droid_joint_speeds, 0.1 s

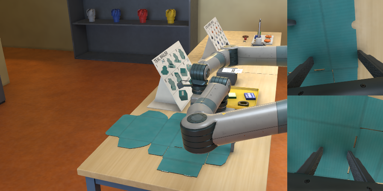R joints 82 25 -85 106 -97 93 -99, 560 -63 795, 1 0 -100, -1 -100 0, 70. L joints 81 30 -86 127 81 -95 6, 461 89 796, 4 0 -100, -100 1 -4, 128. Torso joints 580. Base. Camera 282 1271 1511, 35 -86 -38, -93 -35 -5

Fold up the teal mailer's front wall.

[0.00, 0.00, 0.00, 0.00, 0.00, 0.00, 0.00, 0.45, 0.13, -0.01, 0.04, 0.23, -0.15, -0.10, 0.21, 0.00, 0.001, 0.000, 0.000, 0.00]
